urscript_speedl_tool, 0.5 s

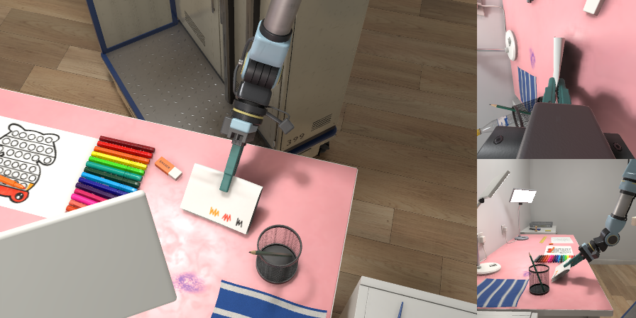R -27 987 544, -29 63 -72, 22 78 58, 3. Camera 1039, 0 85 52, 100 0 0

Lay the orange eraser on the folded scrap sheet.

speedl(in_tool([0.000, 0.017, 0.001, 0.02, 0.00, 0.00]), a=5)
rq_move(182)
